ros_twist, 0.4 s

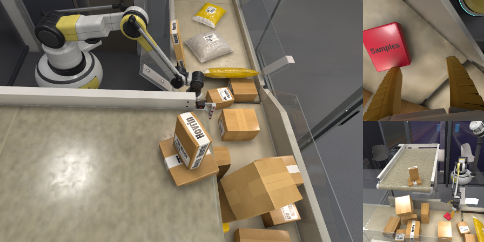R 567 397 33, 0 0 -100, -100 -9 0, 93. Camera 985 -318 1171, -30 45 -84, 73 67 10

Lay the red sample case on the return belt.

twist: {linear: {x: 0.021, y: -0.012, z: 0.033}, angular: {x: 0.02, y: 0.00, z: 0.00}}
gripper: {position: 0.096}
